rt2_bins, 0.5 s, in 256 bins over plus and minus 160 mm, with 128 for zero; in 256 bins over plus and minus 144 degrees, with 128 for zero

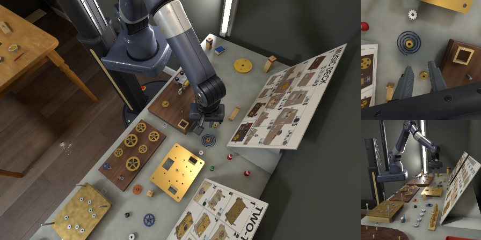R 440 -322 89, 0 0 -100, -98 -19 0, 29. Base. Camera 470 -598 720, -18 39 -90, 96 27 -8

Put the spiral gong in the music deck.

0 142 106 98 128 128 135 189 128 128 128
